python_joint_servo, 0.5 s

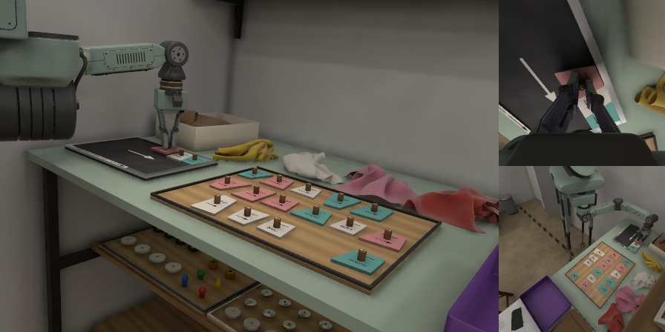R joints -97 94 82 87 87 98 101, 559 458 46, 0 0 -100, 100 -1 0, 11. Torso joints 543. Base. Camera 248 -710 319, 43 86 -26, 90 -42 9
arm.servo_j([-1.699, 1.632, 1.429, 1.516, 1.520, 1.716, 1.757])
arm.gripper.move(0.011)
torso.move(0.543)
base.move(0.000, 0.000, 0.000)

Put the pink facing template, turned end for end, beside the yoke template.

arm.servo_j([-1.698, 1.623, 1.438, 1.519, 1.528, 1.706, 1.754])
arm.gripper.move(0.008)
